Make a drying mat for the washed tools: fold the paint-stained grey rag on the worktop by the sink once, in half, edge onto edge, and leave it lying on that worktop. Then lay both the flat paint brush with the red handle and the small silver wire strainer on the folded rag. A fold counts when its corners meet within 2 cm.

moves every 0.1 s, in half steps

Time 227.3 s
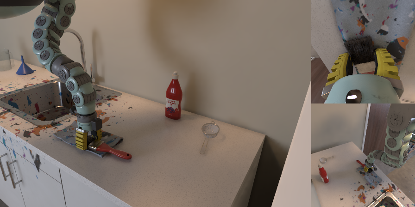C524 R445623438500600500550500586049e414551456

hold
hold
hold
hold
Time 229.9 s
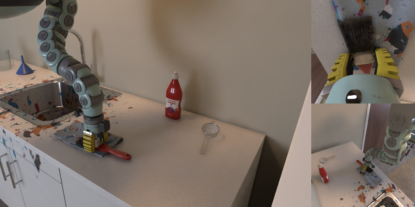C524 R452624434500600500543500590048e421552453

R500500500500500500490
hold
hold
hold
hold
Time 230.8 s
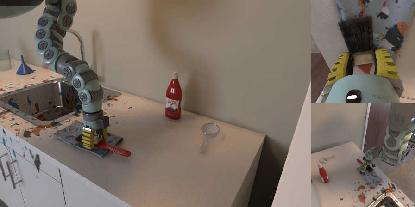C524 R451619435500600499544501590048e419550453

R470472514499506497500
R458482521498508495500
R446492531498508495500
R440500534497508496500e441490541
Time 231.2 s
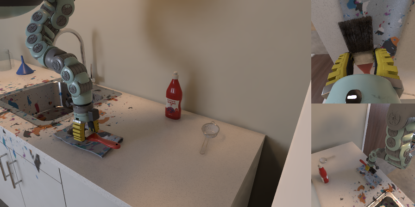C524 R441615440503600497548501588048e408547457

R440506534497506496500
R441512532
R451518526
R465522520
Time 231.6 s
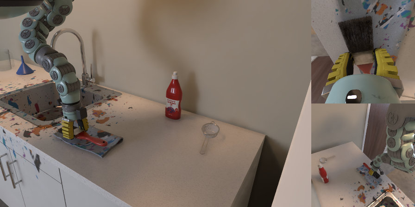C524 R430618446504600497550500586048e398545464

R479526510
R493526505
R499518502
R501508503
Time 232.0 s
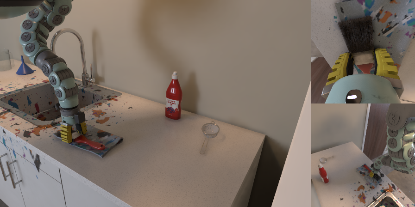C524 R428623447505600497550500586048e397547466

R499504502
hold
hold
hold
R500500500500500500518
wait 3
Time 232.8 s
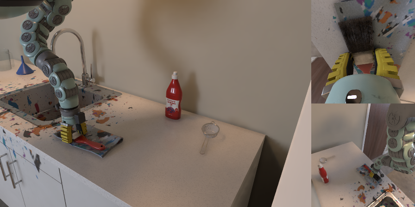C524 R428623447505600497550500586048e397548466

hold
hold
hold
hold
hold
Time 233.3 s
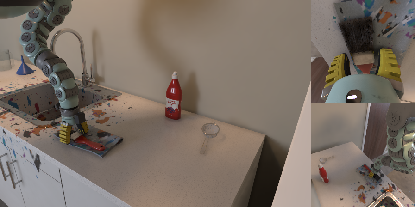C524 R428623447505600497550500586064e397548466

hold
R498492499
R499480497500500500497
R501462498
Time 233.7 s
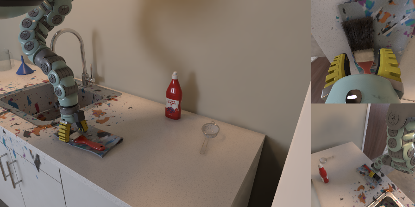C524 R428620447505600497550501587064e396546466

R507446499500498500486
R525440504499490497500e503472508
R550442508498478495467e518488514
R577450508498466495500e533498497
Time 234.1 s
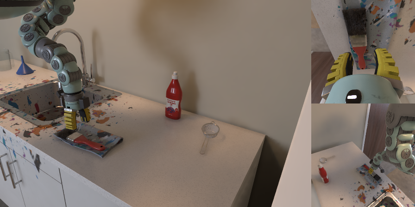C524 R436608448507600496540501592045e397540467

R597458509496458494473
R607462510495456493500
R609464511493454492500
R611464512493454492500
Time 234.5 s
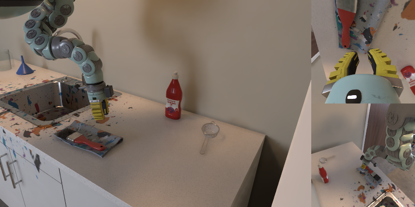C524 R458600451514599495508504600024e409541460

R608464513492454494500
R609462511490454493500
R607464515490456493500
R607462515490456493500
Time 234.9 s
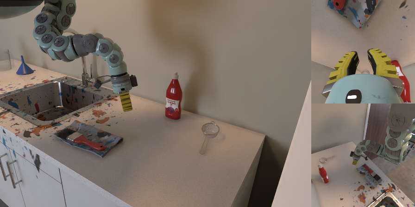C524 R481592453521598494474511596024e427541453

R607462515488456492500
R605464514488456494500
R606462512486456493500
R606460512486456493500
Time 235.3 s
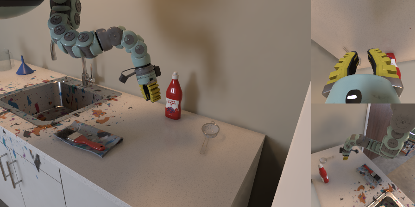C524 R504584456528596493445522581024e448537451

R604462513484456492500
R605462511483456494500
R605462511481458493500
R605462511481458493500
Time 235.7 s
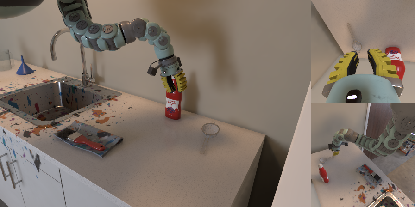C524 R527576459535593492424533556024e467531456

R601464509481458493500
R599462508480460492500
R590466508480464494500
R569474506484472496500e558472545
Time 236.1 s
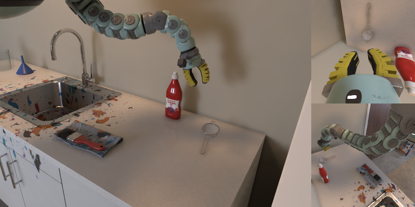C524 R548569462541591492413541527024e484523467

R544484502488482496500
R520494497492492498500
R505498496496498498500
R499500493
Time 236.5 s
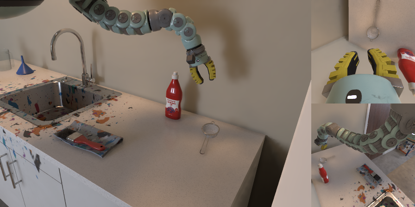C524 R552568462542590490412543520024e489520472

hold
hold
R501506498e500506500
R500518500e500518500
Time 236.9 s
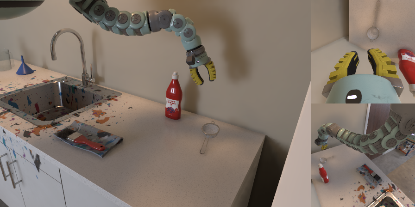C524 R552569462543590490412544520024e489521471

R500530500e500532500
R498540499e500542500
R498550499e500548500
R500558500e501550503
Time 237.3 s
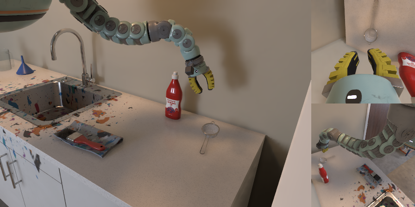C524 R552579462542590490412544521024e489529471

R502556501e501550503
R499546502e500546500
R500540500e498542499
R501540498e500542500
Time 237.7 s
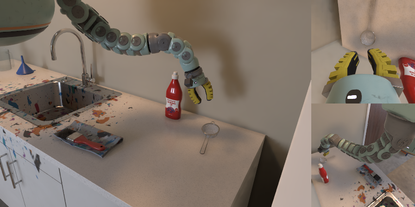C524 R552589462543590490412544520024e489540472

R500542500e500542500
R500540500e500542500
R500542500e500542500
R500544500e500544500
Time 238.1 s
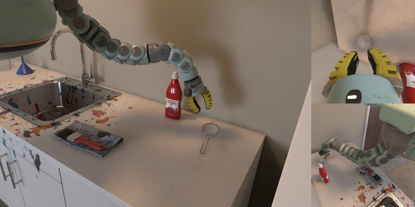C524 R552597462543590490412544520024e489549472

R500544500e500544500
R500542500e500544500
R500538500e499544497
R500532500e499538497
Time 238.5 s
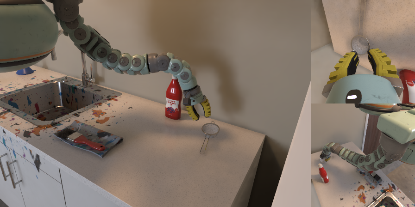C524 R552606462542590490412544520024e489558471

R500520500e501526498
R500508500
hold
hold
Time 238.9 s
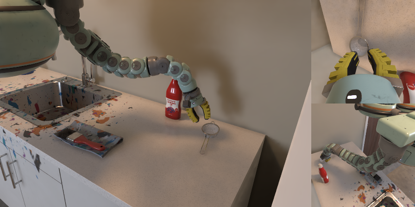C524 R552608462543590490412544520024e489562471

hold
hold
R500512500
R501524498
R503538499
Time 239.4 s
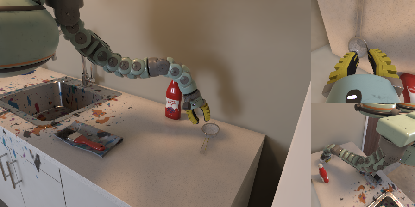C524 R552611462542590490412544520024e489562472

R505546498
R507544499
R508536497498498499500
R510522498
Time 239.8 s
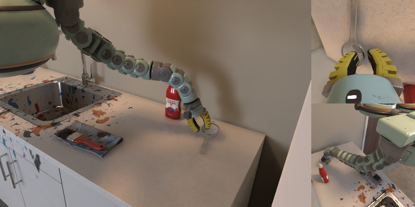C524 R554620461543590491412544520024e493563474

R504514500
R503506499
hold
hold
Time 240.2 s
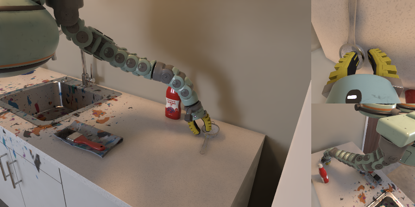C524 R555622461543590490412544520024e495562475

R500500500500500500476
hold
hold
hold
hold
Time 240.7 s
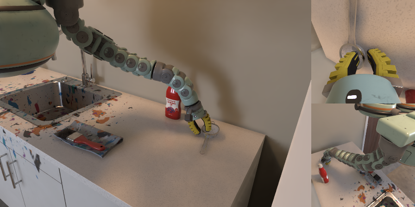C524 R555622461543590490412544520018e495562475

hold
hold
hold
hold
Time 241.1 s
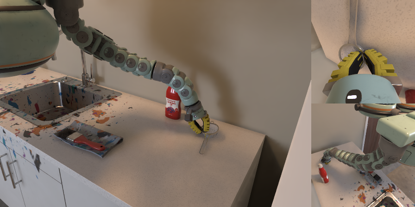C524 R555622461543590490412544520002e495562475

hold
hold
hold
R500496500
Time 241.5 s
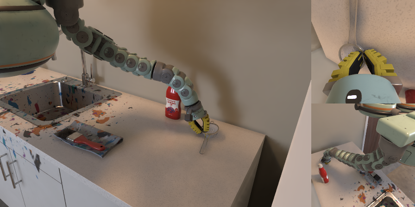C524 R555622461543590490412544520001e495562475

R500486500e501484503
R500470500e501468503
R502454501e500460500
R500450500e496460498
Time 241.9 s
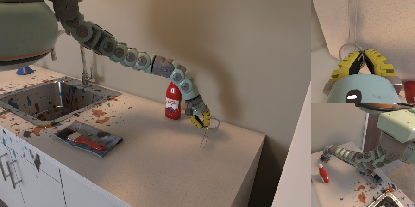C524 R555614461543590490412544520001e494557475

R500456500e498460499
R500462500e500460500
R500460500e500460500
R500460500e500462500
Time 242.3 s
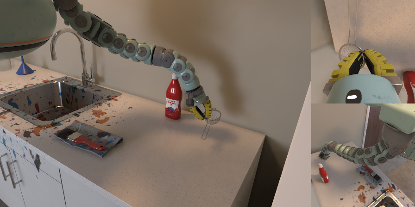C524 R555605461543590490412544520001e494548475

R500466500e500464500
R497468501e500464500
R498460499e500458500
R500460500e502456501
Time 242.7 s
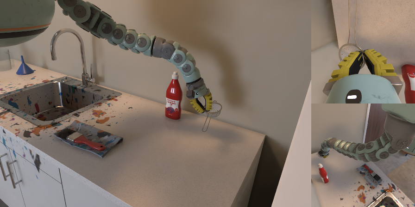C524 R555597461543590490412544520001e494539475

R502470501e505458503
Re504478502
hold
hold
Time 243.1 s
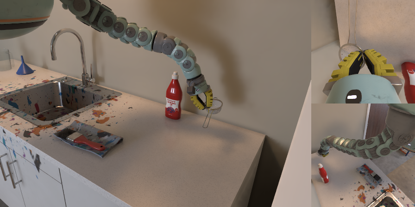C524 R555595461543590490412544520001e495534476

R500498500
hold
R498498499
R486500493502506501500
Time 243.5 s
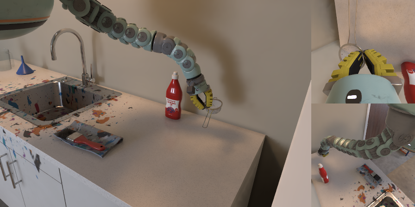C524 R554594461543590490412544520001e494535475

R470502484503514504500
R448504478506524505500
R431506472508532506500
R422508469509536509500
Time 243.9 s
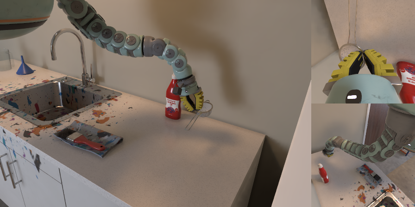C524 R542595456537592486416540538001e484540470

R417506469510538507500
R412508470510542507500
R399514473509546509500
R395514477507548508500
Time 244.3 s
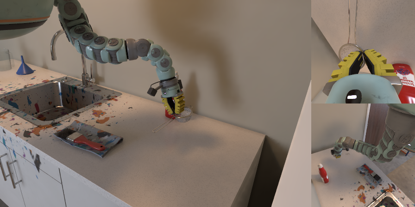C524 R522597450527594481431533564001e469543457

R391516480507550508500
R395516486505550507500
R396514492503550508500
R391516498501552507500e431526494
